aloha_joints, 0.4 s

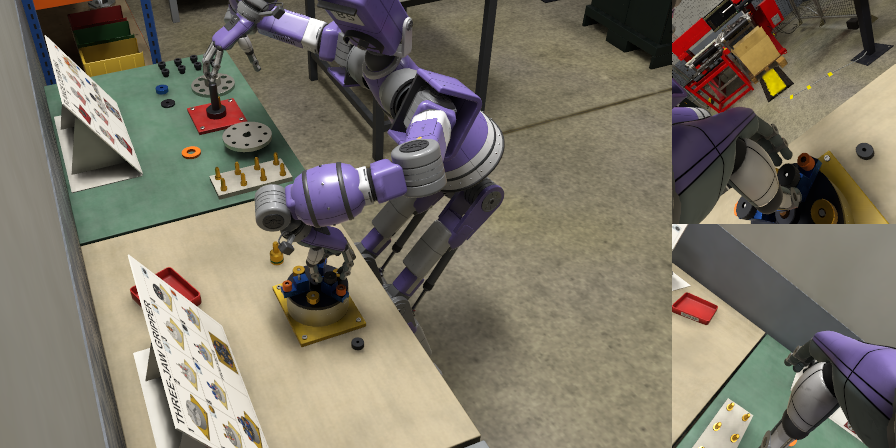R joints 132 47 -51 125 -94 115 -110, 422 -156 331, 0 0 -100, 100 0 0, 96, tips 15 -12 123, 21 106 124, 4 106 125, -13 107 122. L joints 149 57 -127 85 115 -114 -165, 427 392 123, -1 0 -100, 99 -13 -1, 35, tips 15 -22 124, 24 -72 125, 6 -72 125, -10 -40 66. Torso joints 358. Base. Camera 888 1447 1211, -32 -70 -64, -90 43 -2
[2.594, 0.990, -2.224, 1.481, 2.015, -1.986, -2.876, 0.37, 0.015, -0.022, 0.124, 0.024, -0.072, 0.125, 0.006, -0.072, 0.125, -0.010, -0.040, 0.066, 2.305, 0.827, -0.886, 2.181, -1.645, 2.015, -1.912, 1.00, 0.015, -0.012, 0.123, 0.021, 0.106, 0.124, 0.004, 0.106, 0.125, -0.013, 0.107, 0.122, 0.358, 0.000, 0.000, 0.000]

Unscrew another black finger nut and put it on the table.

[2.583, 0.993, -2.223, 1.480, 2.011, -1.975, -2.874, 0.31, 0.015, -0.027, 0.124, 0.024, -0.068, 0.125, 0.006, -0.067, 0.125, -0.010, -0.040, 0.066, 2.304, 0.828, -0.886, 2.181, -1.645, 2.015, -1.912, 1.00, 0.015, -0.012, 0.123, 0.021, 0.106, 0.124, 0.004, 0.106, 0.125, -0.013, 0.107, 0.122, 0.358, 0.000, 0.000, 0.000]
